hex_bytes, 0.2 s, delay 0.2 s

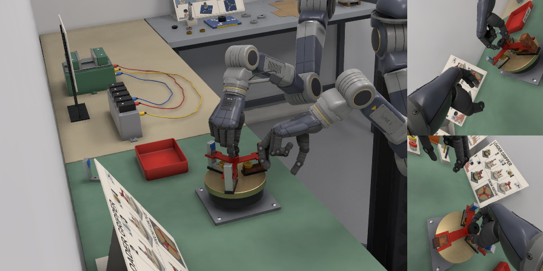R 25 666 1268, 0 100 0, -46 0 -89, 12, tips 9 28 124, 21 66 125, 6 44 70, -10 41 62, -21 41 56. L 126 630 1102, -27 94 -22, 95 22 -24, 46, tips 15 -16 124, 24 -77 125, 6 -77 125, -10 -40 66, -22 -39 60. Base. Camera 1673, -3 44 90, 100 8 0

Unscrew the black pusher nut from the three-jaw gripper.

800800800800800800E057C67358258358CD832800800800800800800800800800800800800800800800858800800800800800800800800800800800800800800800800800800
